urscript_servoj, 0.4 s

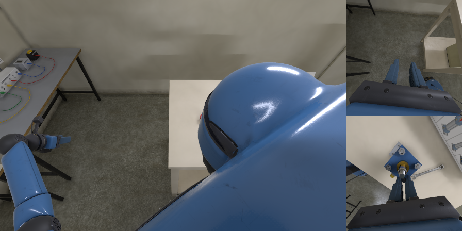R joints 98 42 57 0 -99 77, -4 -798 167, 0 1 -100, 9 -100 -1, 12. L joints -10 40 60 26 -77 132, 723 9 207, 31 -48 -82, -84 -54 0, 30. Torso joints 842. Base. Head -48 52. Camera 81 -56 876, 41 -46 -79, -74 -67 0
servoj([1.7162, 0.7369, 0.9886, 0.0008, -1.7316, 1.3400]) # right
rq_move(222) # right
servoj([-0.1710, 0.7040, 1.0513, 0.4479, -1.3393, 2.3060]) # left
rq_move(173) # left
set_torso([0.842])
set_base([0.000, 0.000, 0.0000])
set_head([-0.8389, 0.9077])

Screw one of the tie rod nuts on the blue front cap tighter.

servoj([1.7091, 0.7580, 0.9511, -0.0012, -1.7065, 0.5012]) # right
rq_move(255) # right
servoj([-0.1721, 0.7034, 1.0529, 0.4468, -1.3397, 2.3072]) # left
set_base([0.000, 0.000, -0.0004])
set_head([-0.8372, 0.9078])
